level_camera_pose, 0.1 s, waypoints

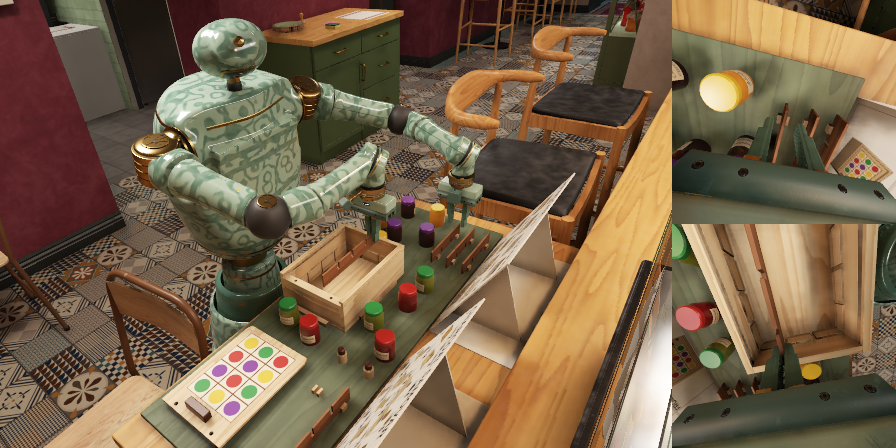R 48 682 979, 0 100 0, -79 0 62, 4. L 297 744 1122, 0 100 0, 79 0 -62, 30. Base. Camera 813, -4 55 84, 100 7 0
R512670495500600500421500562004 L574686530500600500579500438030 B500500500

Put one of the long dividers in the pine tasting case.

R512671495500600500422500562000 B500499500
